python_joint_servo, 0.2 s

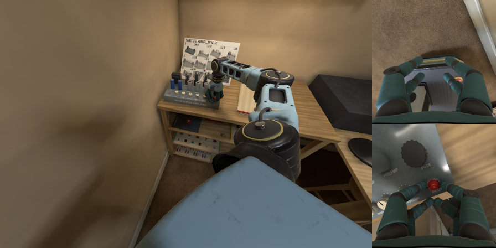R joints 57 81 -66 61 90 -80 154, 405 -634 889, -1 0 -100, -100 -9 1, 24, tips 18 -21 131, 19 19 131, -19 7 127, -19 -8 127. L joints -1 30 -87 42 -152 13 50, 51 316 418, -10 0 -99, 98 -17 -10, 40, tips 19 28 131, 19 -28 131, -19 -28 131, -19 27 131. Torso joints 703. Base. Head -47 50. Camera 104 -58 1399, 44 -47 -77, -73 -68 0
right.servo_j([0.998, 1.409, -1.155, 1.069, 1.566, -1.403, 2.695])
right.gripper.move(0.024)
right.move_thumb(0.018, -0.021, 0.131)
right.move_index(0.019, 0.019, 0.131)
right.move_middle(-0.019, 0.007, 0.127)
right.move_ring(-0.019, -0.008, 0.127)
left.servo_j([-0.015, 0.525, -1.522, 0.726, -2.646, 0.232, 0.870])
left.gripper.move(0.040)
left.move_thumb(0.019, 0.028, 0.131)
left.move_index(0.019, -0.028, 0.131)
left.move_middle(-0.019, -0.028, 0.131)
left.move_ring(-0.019, 0.027, 0.131)
torso.move(0.703)
base.move(0.000, 0.000, 0.000)
head.move(-0.822, 0.874)

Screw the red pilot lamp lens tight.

right.servo_j([0.969, 1.440, -1.145, 1.094, 1.580, -1.390, 2.137])
right.gripper.move(0.031)
right.move_thumb(0.018, -0.024, 0.131)
right.move_index(0.019, 0.023, 0.131)
right.move_middle(-0.019, 0.011, 0.127)
right.move_ring(-0.019, -0.011, 0.127)
left.servo_j([-0.014, 0.525, -1.522, 0.726, -2.646, 0.233, 0.870])
left.move_index(0.019, -0.028, 0.132)
left.move_middle(-0.019, -0.028, 0.132)
left.move_ring(-0.019, 0.028, 0.132)
